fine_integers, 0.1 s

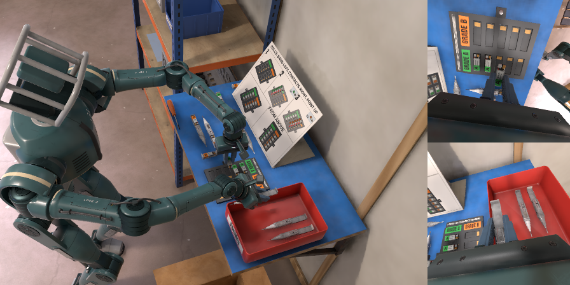R 715 39 108, 64 39 -66, 52 -86 0, 20. L 573 175 88, 0 0 -100, -91 -41 0, 15. Base. Camera 614 -767 1378, -7 61 -79, 98 18 6
71518,3872,10752,-25747,-7151,-11668,1957,57309,17485,8838,-26348,17097,40,1548,0,0,0

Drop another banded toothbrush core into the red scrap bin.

73428,3317,9745,-26352,-5949,-12009,0,57485,17703,7265,-27094,15899,38,0,1,27,2
